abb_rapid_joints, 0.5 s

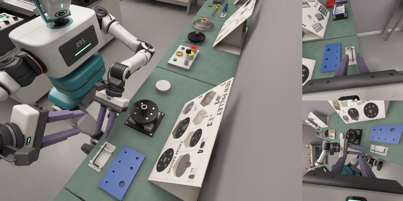R joints 99 78 -70 94 -43 98 33, 391 -297 272, 2 71 -71, -1 -71 -71, 50. L joints 67 -1 -67 92 -109 68 -6, 389 -240 100, 0 -71 -71, -100 0 0, 32. Torso joints 316. Base. Camera 710 -409 695, -29 54 -79, 89 46 -1
T_ROB_R: MoveAbsJ [99.4,78.1,-70.4,94.3,-42.8,97.7,32.8], vmax, fine, tool0;
T_ROB_R: g_MoveTo 50.4;
T_ROB_L: MoveAbsJ [67.1,-0.8,-66.9,92.1,-109.0,67.8,-6.5], vmax, fine, tool0;
T_ROB_L: g_MoveTo 31.6;
Set_torso [315.6];
Set_base [0.0,0.0,0.0];

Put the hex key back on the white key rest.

T_ROB_R: MoveAbsJ [99.4,78.1,-70.4,94.3,-42.9,97.8,32.9], vmax, fine, tool0;
T_ROB_L: MoveAbsJ [68.9,16.2,-58.6,112.2,-102.3,75.4,1.7], vmax, fine, tool0;
T_ROB_L: g_MoveTo 41.6;
